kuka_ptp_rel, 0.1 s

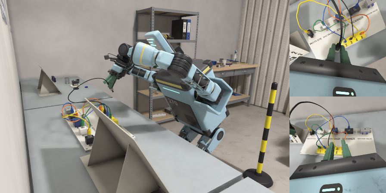R joints 146 66 -86 132 -111 69 58, 525 -230 1093, 81 21 -55, 25 -97 0, 24. L joints 156 10 -96 77 -74 78 29, 575 -33 1112, 38 -20 -90, -62 -78 -9, 16. Torso joints 328. Base. Camera 987 1001 1354, -50 -82 -27, -85 52 1

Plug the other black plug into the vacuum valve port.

R: PTP_REL {A1 0.00, A2 0.08, A3 0.01, A4 0.02, A5 0.02, A6 -0.03, A7 -0.04}
L: PTP_REL {A1 0.01, A2 -0.06, A3 0.00, A4 -0.03, A5 0.00, A6 0.01, A7 0.02}
L: GRIP(0.0)
SET_base({forward 6.5, left -15.6, turn_left -0.01})
